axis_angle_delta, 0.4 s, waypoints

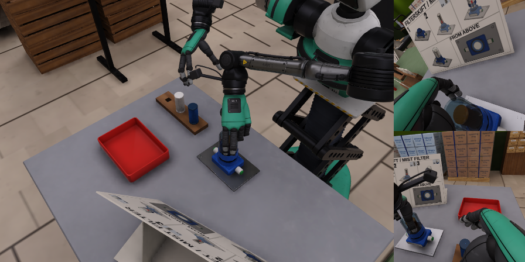R 450 -186 192, 0 64 -76, 100 0 0, 96, tips 15 -12 123, 21 106 124, 4 106 125, -13 107 122, -28 104 102. L 519 20 118, 0 0 -100, -59 -81 0, 73, tips 15 -3 124, 24 -91 125, 7 -91 125, -10 -40 66, -21 -39 60. Base. Camera 904 468 809, -36 -57 -74, -82 57 -5

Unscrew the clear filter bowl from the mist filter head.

right position: 0.0 0.1 0.0; rotation: -0.90 -0.42 -0.10 0.1; thumb: 0.0 0.0 0.0
left position: -0.1 0.1 0.0; rotation: 0.00 0.00 -1.00 44.5; gripper: 7.3; thumb: 0.0 0.1 0.0; index: 0.0 0.0 0.0; middle: 0.0 0.0 0.0; ring: 0.0 0.0 0.0; little: 0.1 0.0 -0.1
base: 0.0 0.0 0.0
